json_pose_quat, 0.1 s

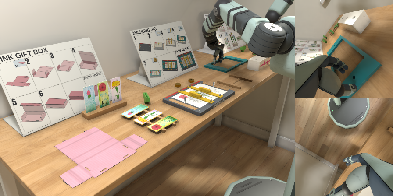R 339 -274 121, 0 -93 -38, 0 38 -93, 81, tips 12 -10 103, 20 89 104, 5 90 105, -8 34 55. L 595 -44 49, 0 0 -100, -34 94 0, 38, tips 12 -14 105, 20 -65 105, 6 -65 105, -8 -33 55. Base. Camera -576 1011 531, 81 -41 -43, -45 -89 0
{"right": {"position": [0.339, -0.274, 0.121], "rotation": [0.002, -0.001, -0.829, 0.559], "gripper": 0.081, "thumb": [0.012, -0.010, 0.103], "index": [0.020, 0.089, 0.104], "middle": [0.005, 0.090, 0.105], "ring": [-0.008, 0.034, 0.055]}, "left": {"position": [0.595, -0.044, 0.049], "rotation": [0.000, -0.173, 0.985, 0.000], "gripper": 0.038, "thumb": [0.012, -0.014, 0.105], "index": [0.020, -0.065, 0.105], "middle": [0.006, -0.065, 0.105], "ring": [-0.008, -0.033, 0.055]}, "base": [0.000, 0.000, 0.000]}

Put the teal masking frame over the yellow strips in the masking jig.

{"right": {"gripper": 0.080, "thumb": [0.012, -0.011, 0.103], "index": [0.020, 0.090, 0.104], "middle": [0.005, 0.089, 0.105], "ring": [-0.008, 0.034, 0.056]}, "left": {"position": [0.596, -0.046, 0.025], "gripper": 0.058, "thumb": [0.012, -0.003, 0.105], "index": [0.020, -0.076, 0.105], "middle": [0.006, -0.076, 0.105], "ring": [-0.008, -0.033, 0.054]}}
